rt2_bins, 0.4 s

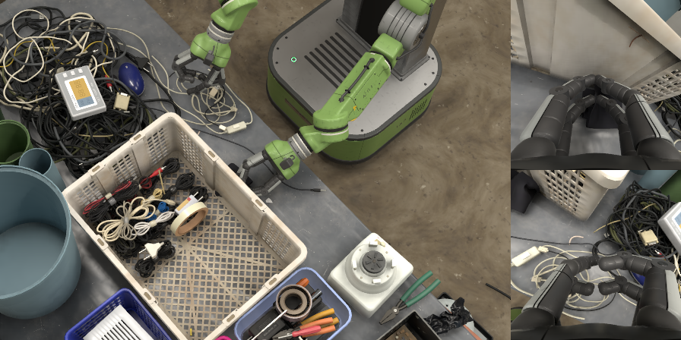R 610 -15 95, 66 9 -74, 49 -81 33, 0, tips 0 0 147, 18 11 108, -18 11 108, -18 -11 108. L 669 238 43, 93 -17 -33, 0 -89 46, 0, tips 18 4 148, 18 -7 148, -18 -8 148, -18 7 148. Camera 1145 805 1795, -28 -30 -91, -75 66 1

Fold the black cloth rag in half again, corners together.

0 128 128 128 128 128 128 255 128 128 128 128 128 128 128 128 128 128 128 128 133 130 128 120 123 130 255 128 128 128 128 128 128 128 128 128 128 128 128
